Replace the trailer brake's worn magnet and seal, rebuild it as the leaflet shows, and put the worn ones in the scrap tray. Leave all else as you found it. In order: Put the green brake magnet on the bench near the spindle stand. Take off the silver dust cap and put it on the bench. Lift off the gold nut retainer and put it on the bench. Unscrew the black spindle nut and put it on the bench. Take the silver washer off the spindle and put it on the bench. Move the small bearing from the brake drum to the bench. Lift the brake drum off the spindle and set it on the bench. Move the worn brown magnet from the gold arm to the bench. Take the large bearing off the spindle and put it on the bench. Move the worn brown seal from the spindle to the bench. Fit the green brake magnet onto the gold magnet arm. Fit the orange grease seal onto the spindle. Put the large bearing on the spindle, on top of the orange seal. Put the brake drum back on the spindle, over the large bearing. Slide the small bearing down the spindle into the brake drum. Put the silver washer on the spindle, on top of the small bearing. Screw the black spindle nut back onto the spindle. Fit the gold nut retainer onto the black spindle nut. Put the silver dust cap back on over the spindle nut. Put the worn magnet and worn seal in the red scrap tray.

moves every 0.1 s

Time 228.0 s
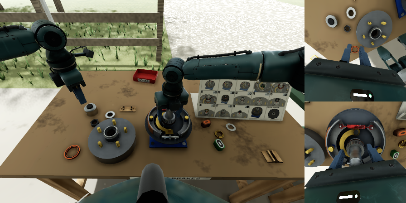C544 R518606338503600499596498527068e585531306 L437579336499600501566502425025e386527284 E500544

hold
R500500500
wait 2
R500500500500501500473 L500500500500500500540
L500500500500500500540
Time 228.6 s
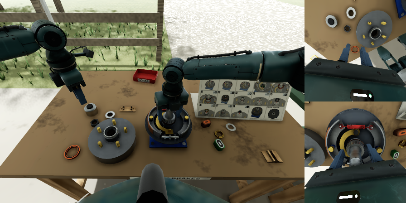C544 R518606338503600499596498526062e585531306 L437579336499600501566502425035e386527284 E500544

R500500500500501500500 L500500500500500500540
L500500500500500500532
hold
R500499500
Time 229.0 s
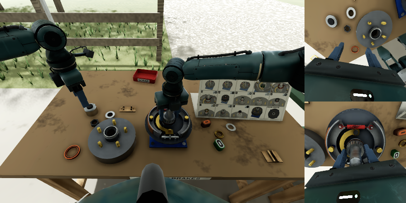C544 R518606338503600499597498526053e585531306 L437579336499600501566502425071e386527284 E500544

R501494500500499500500
R501486500 L501500500
R500475500500499500500 L507500500500498500500
R498466500e502481497 L516500499500496500500
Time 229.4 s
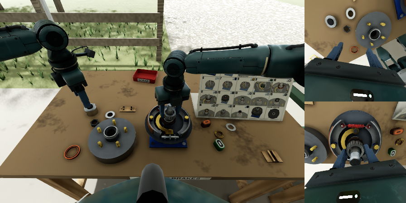C544 R518601338503600499596498527053e586529306 L438579336499600501567502426072e386527285 E500544

R499459501e502478496 L528501499500494500500
R501457501e503479495 L538502499500492500500
R508460499e508481493 L546501499500491500500
R518468497e516485490 L550499500500490500500
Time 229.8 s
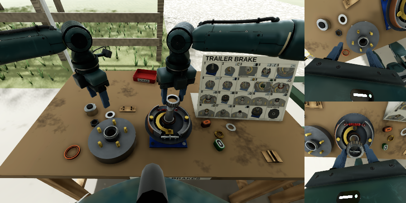C544 R520581337503600499596498527053e587520304 L456580336498600501576502435072e395526292 E500544

R533489494e529497486 L551499501500490500500
R546509492e539506481 L551500501500490500500
R550520491e541510478 L552499501500489500500
R548522491e538513477 L551499501500489499500
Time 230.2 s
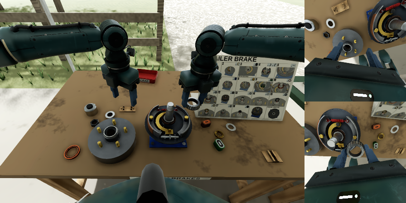C544 R539585334502600499596498527053e602520296 L479579336498600500585502448072e411524303 E500544

R545525491e533512477 L550500501500490499500
R542528492 L550502501500490500500
R542529492 L551501500501490500500e546496511
R544531492 L551501500501490499500
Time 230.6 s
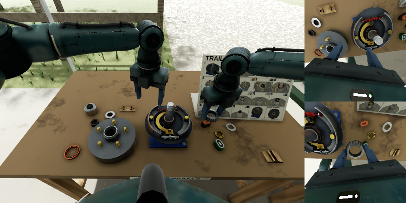C544 R558597330502600499596498527053e616526285 L501580335498600500592502462072e430523309 E500544

R545531491 L547499499500490499500
R546530491 L541499499500491500500
R546530493 L529499499501494500500
R545530494500500500500 L516500499501497500500
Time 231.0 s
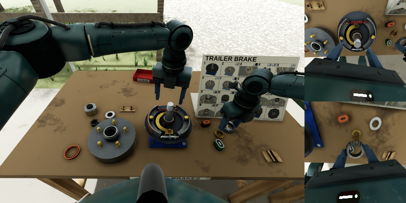C544 R578611327502600499596498527053e625533273 L516579335498600500596502472072e447523310 E500544

R542527493e512508478 L507500500500499499500
R537524493e509504481 L503500500500499499500
R527517495 L501500500
R516511497
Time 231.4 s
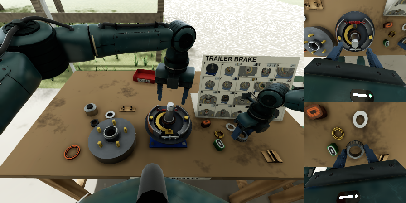C544 R592620324502600499596498527053e630536265 L518579335499600500596502474072e449524310 E500544

R508506499
R504503500
L500500500
hold
R500499500
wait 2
